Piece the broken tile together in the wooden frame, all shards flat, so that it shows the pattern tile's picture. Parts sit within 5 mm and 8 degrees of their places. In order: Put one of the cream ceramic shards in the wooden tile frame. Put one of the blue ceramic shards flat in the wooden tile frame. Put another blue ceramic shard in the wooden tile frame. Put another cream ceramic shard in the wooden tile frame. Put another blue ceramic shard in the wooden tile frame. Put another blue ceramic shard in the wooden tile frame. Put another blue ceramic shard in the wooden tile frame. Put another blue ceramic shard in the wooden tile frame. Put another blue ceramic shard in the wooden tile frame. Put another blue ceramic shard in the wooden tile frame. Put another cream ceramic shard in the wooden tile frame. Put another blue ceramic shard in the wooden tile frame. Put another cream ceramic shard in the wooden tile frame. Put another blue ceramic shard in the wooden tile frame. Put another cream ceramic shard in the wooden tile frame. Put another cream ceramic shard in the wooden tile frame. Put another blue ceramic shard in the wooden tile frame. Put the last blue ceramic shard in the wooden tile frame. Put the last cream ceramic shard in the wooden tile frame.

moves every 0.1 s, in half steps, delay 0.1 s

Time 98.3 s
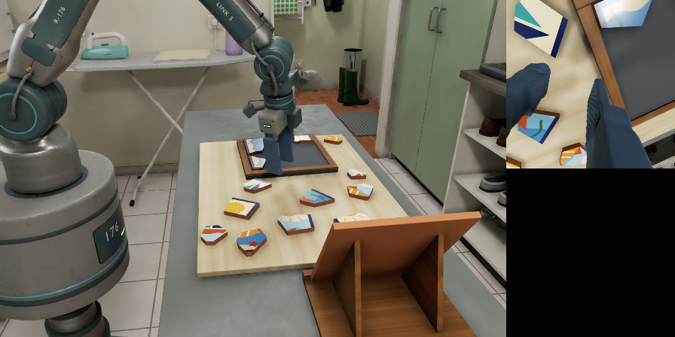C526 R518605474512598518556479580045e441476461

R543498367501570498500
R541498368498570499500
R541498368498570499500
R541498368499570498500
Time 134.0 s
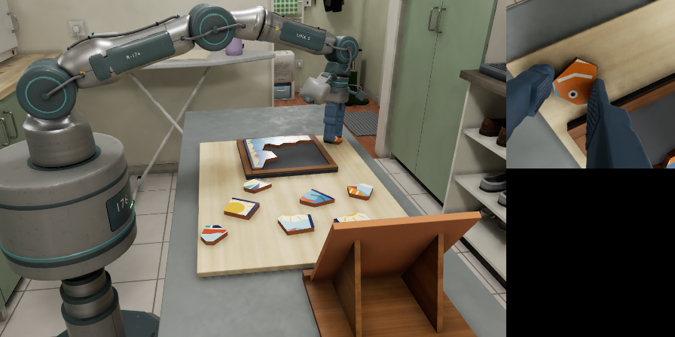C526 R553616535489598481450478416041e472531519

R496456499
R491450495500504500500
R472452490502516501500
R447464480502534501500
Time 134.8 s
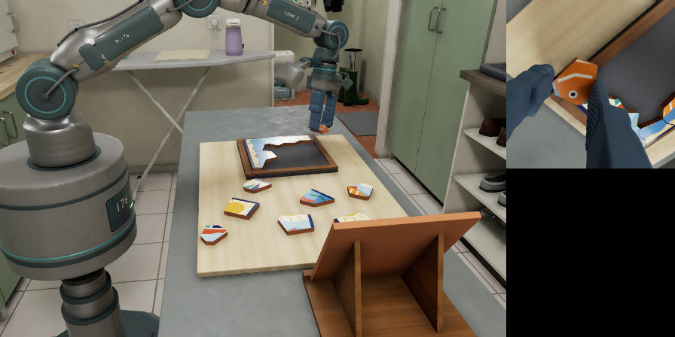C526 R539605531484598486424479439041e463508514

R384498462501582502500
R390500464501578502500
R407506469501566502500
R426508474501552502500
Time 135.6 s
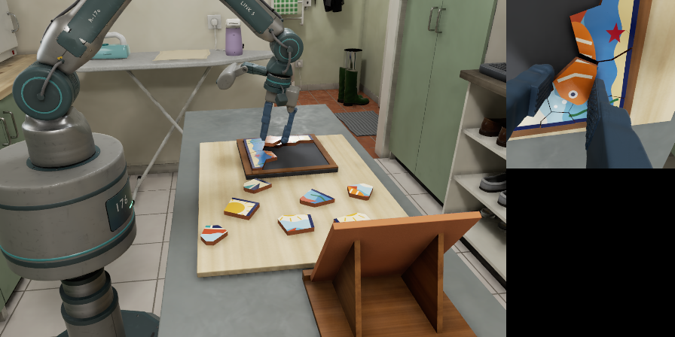C526 R506607519479598503403479514041e446484503

R498496499500500500500
hold
hold
R496506499
R494514500
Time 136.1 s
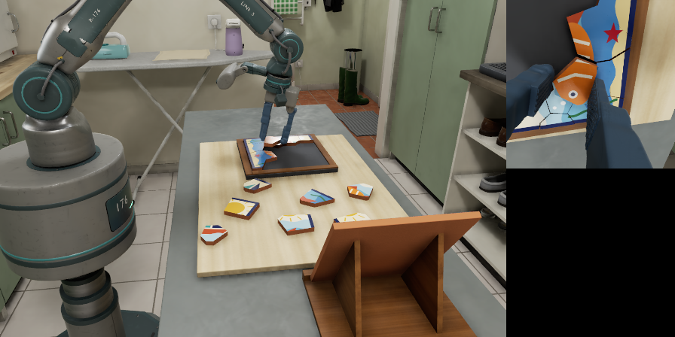C526 R505607519478598504404478516041e446484503

R496520501
R498518501
R496512499
R494506498
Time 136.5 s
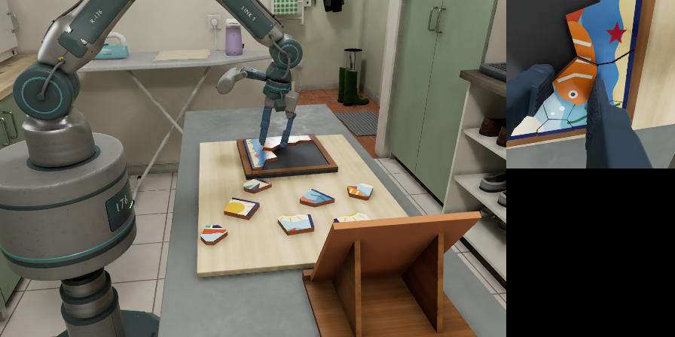C526 R505611520478597504404478516041e448486503

R496502499
hold
R498500499
hold
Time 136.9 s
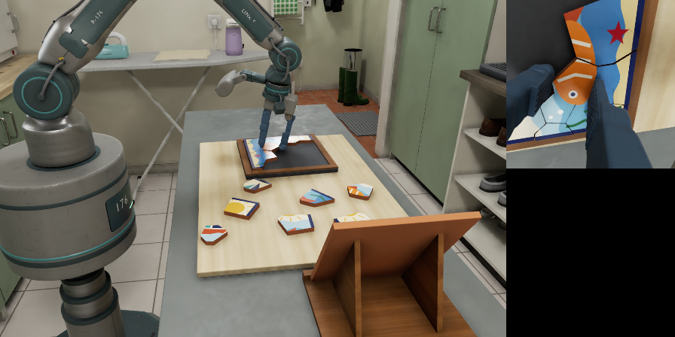C526 R504612520478598504404478516041e448486503

hold
R496498499501500498515
R496496499501500498503
hold
hold
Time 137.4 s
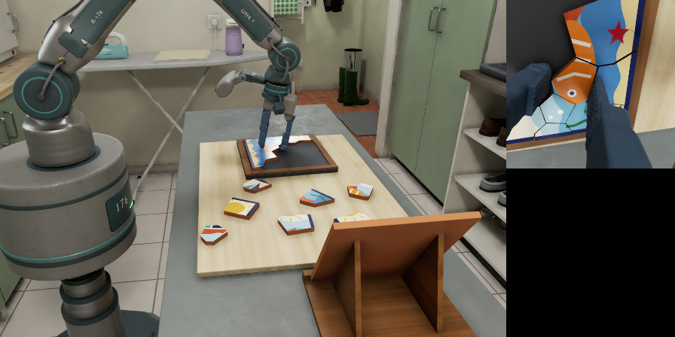C526 R504612520479598504404479516052e448486503

hold
R499498498
hold
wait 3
R498490499
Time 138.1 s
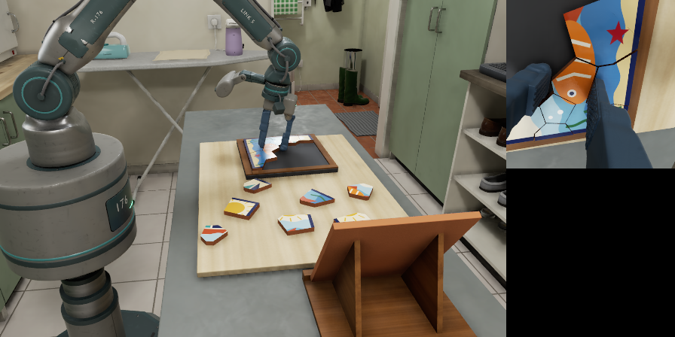C526 R504612520479598504404479516044e448486503

R498482499
R497470497500502500500
R496466493500502500509
R489468472500504500500
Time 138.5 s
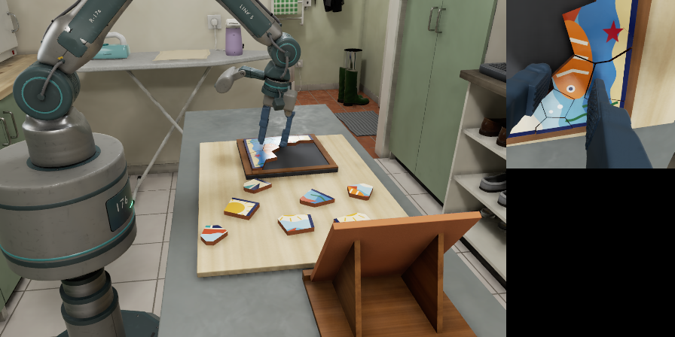C526 R504609519479598504404479517044e447485503

R479476444500508500500
R466486409500514500500
R458494386500518500500
R454498372500518500500
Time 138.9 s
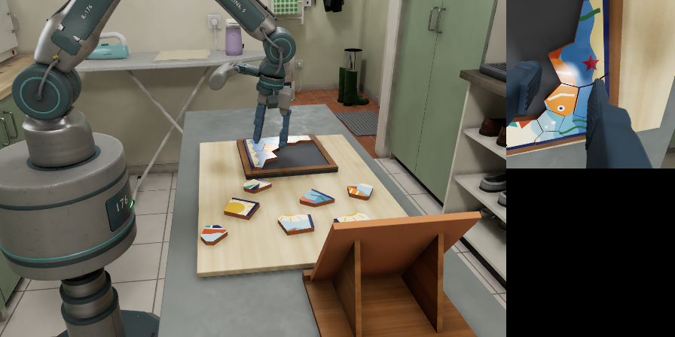C526 R500605507479598505405479523053e442480497

R453498369500518500500
R451498369498520499500
R453498369498520499500
R453498369498520501500
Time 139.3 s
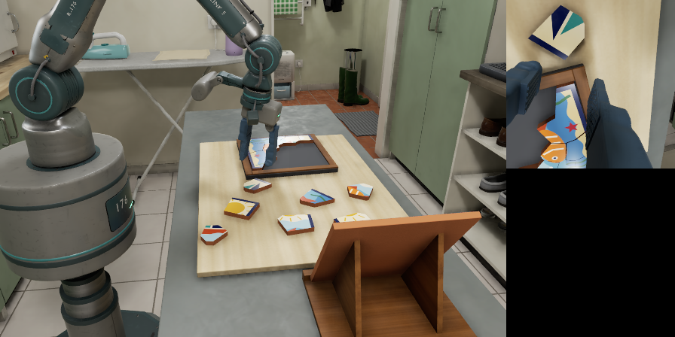C526 R492605484481598509408479534053e436476484

R453498368498520501500
R451500369498520501500
R451500369498518499500
R452502371496518499500
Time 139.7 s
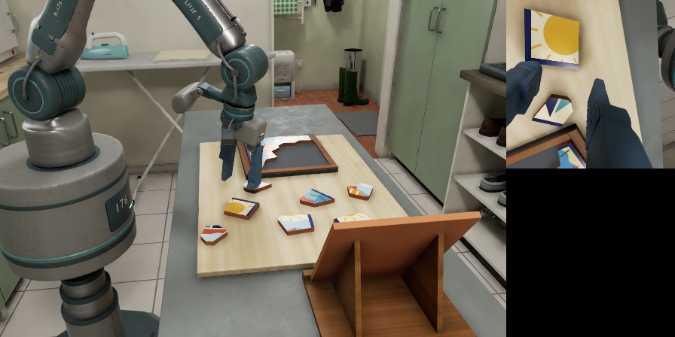C526 R483605458482598511414479547053e431474472

R455506376496518501500
R462512395498516501500
R470518418498512501500
R481514451498508501500
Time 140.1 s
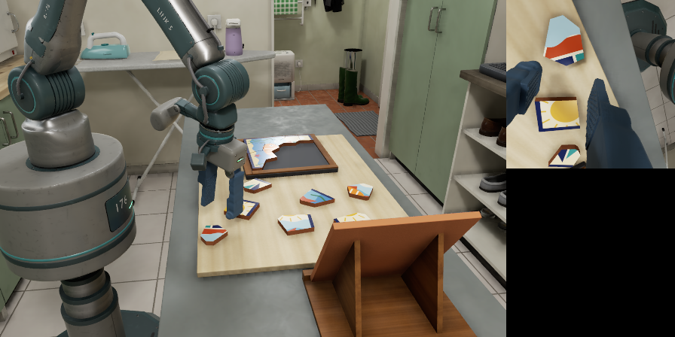C526 R475607433484598513421479557053e428476460

R490510476
R496502493
R499500498498500499500
hold
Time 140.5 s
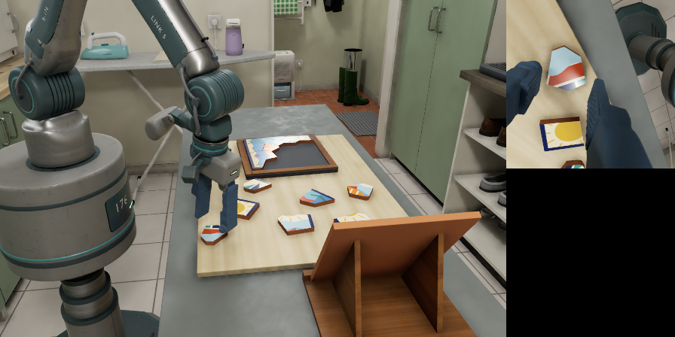C526 R472609426484598513423479560053e428477455

hold
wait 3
R498496506
hold
R498498506
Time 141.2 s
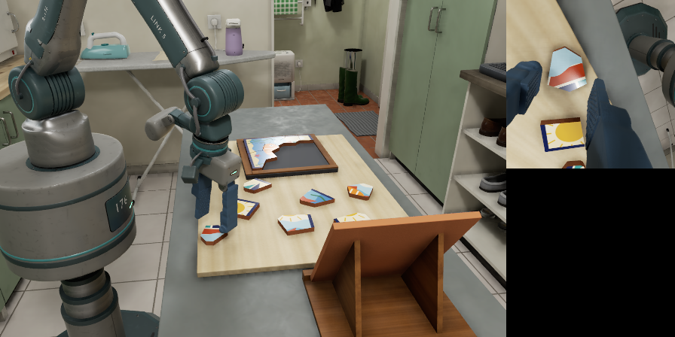C526 R472609426484598513423479560053e428477455

hold
hold
R499496502
R499502502
R501512504
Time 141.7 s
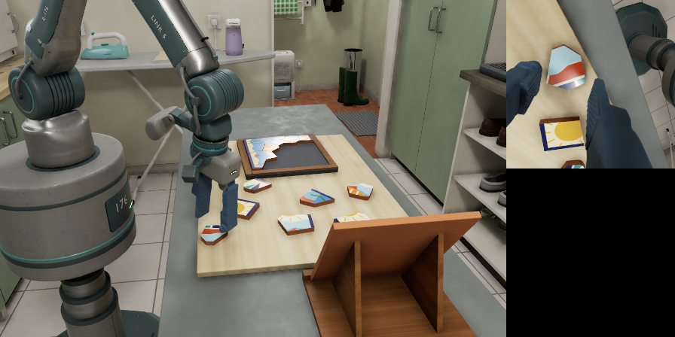C526 R473609427484598513423479560053e428477455

R500524506
R498528506
R496524505
R499514504
